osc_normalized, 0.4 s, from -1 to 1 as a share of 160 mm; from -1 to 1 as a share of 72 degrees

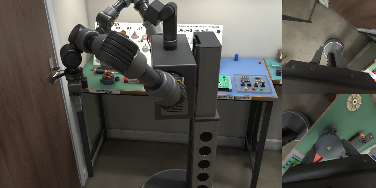R 401 -453 128, 0 0 -100, 76 -65 0, 82. L 428 280 303, 0 0 -100, 13 -99 0, 39. Base. Camera 165 1320 962, 2 -86 -51, -100 1 -4

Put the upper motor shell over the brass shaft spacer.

[0.014, -0.003, -0.178, 0.000, 0.001, 0.007, -0.27, 0.000, 0.000, 0.000, 0.000, 0.000, 0.000, 0.29, 0.000, 0.000, 0.000]
